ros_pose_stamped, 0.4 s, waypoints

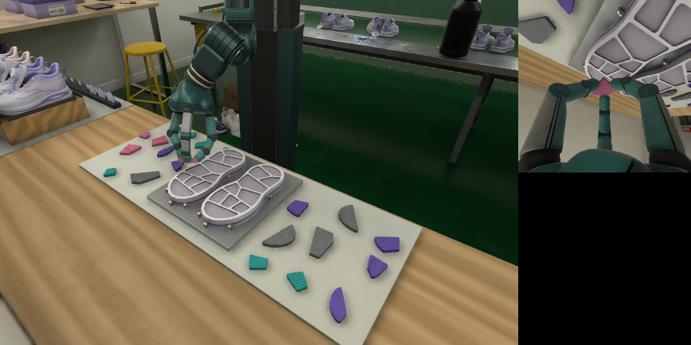R 559 89 922, 48 9 -87, 7 99 14, 22, tips 0 -19 152, 17 10 152, -17 10 152. Base. Camera 1033 469 1300, -74 -33 -59, -40 92 -1
pose: {position: {x: 0.5589, y: 0.0895, z: 0.9218}, orientation: {x: 0.054, y: 0.967, z: 0.060, w: 0.243}}
gripper: {position: 0.0223}
thumb: {thumb_x: 0.0000, thumb_y: -0.0191, thumb_z: 0.1521}
index: {index_x: 0.0169, index_y: 0.0097, index_z: 0.1522}
middle: {middle_x: -0.0171, middle_y: 0.0099, middle_z: 0.1523}
base: {forward: 0.0000, left: 0.0000, turn_left: 0.000}

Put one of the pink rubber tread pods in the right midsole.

pose: {position: {x: 0.5595, y: 0.1532, z: 0.9103}, orientation: {x: -0.354, y: 0.925, z: -0.004, w: 0.137}}
gripper: {position: 0.0077}
thumb: {thumb_x: 0.0000, thumb_y: -0.0150, thumb_z: 0.1505}
index: {index_x: 0.0117, index_y: 0.0062, index_z: 0.1496}
middle: {middle_x: -0.0108, middle_y: 0.0063, middle_z: 0.1496}
